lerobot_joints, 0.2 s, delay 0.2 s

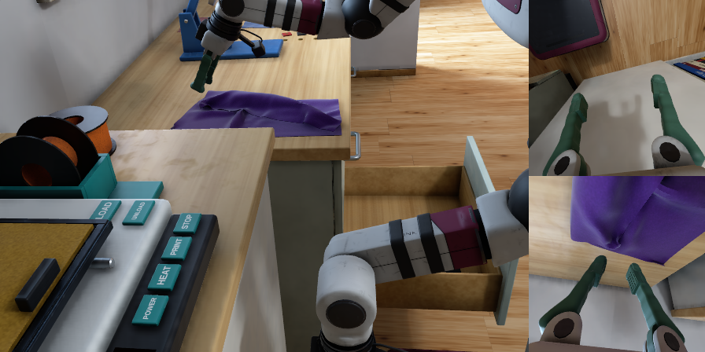R joints 32 24 74 20 -76 10, 591 -376 834, 49 -4 -87, 12 99 2, 34. L joints -7 -10 79 -11 -73 0, 284 212 592, 0 0 -100, 0 100 0, 100. Torso joints 742. Camera 276 648 1239, 17 -83 -53, -99 -14 -9
{"right_j1.pos": 31.6, "right_j2.pos": 24.0, "right_j3.pos": 74.1, "right_j4.pos": 20.1, "right_j5.pos": -76.3, "right_j6.pos": 9.8, "right_grip.pos": 34, "left_j1.pos": -6.5, "left_j2.pos": -10.5, "left_j3.pos": 79.3, "left_j4.pos": -10.8, "left_j5.pos": -73.3, "left_j6.pos": 0.1, "left_grip.pos": 100, "t1.pos": 741.5}

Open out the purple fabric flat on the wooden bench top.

{"right_j1.pos": 39.1, "right_j2.pos": 22.5, "right_j3.pos": 56.8, "right_j4.pos": 20.0, "right_j5.pos": -74.3, "right_j6.pos": 7.6, "right_grip.pos": 34, "left_j1.pos": -6.6, "left_j2.pos": -10.5, "left_j3.pos": 79.4, "left_j4.pos": -10.8, "left_j5.pos": -73.3, "left_j6.pos": 0.0, "left_grip.pos": 100, "t1.pos": 741.5}
